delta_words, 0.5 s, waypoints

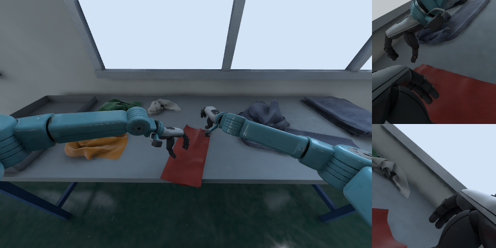R 98 399 497, -16 88 44, -22 -47 86, 47, tips 15 16 124, 21 78 125, 4 78 125. L -26 419 325, 19 96 -18, -70 1 -71, 48, tips 15 -16 124, 21 -78 125, 4 -79 125. Base. Head 0 40. Camera 466, 0 64 77, 100 0 0

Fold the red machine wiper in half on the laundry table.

R left 8 down 7 away 1 tipnear 2 ccw 9 tipleft 7t500499500i500500500m500500500 L right 22 down 2 away 109 tipaway 2 ccw 15 tipright 1 close 12t500495500i500506500m500506500 B500500500
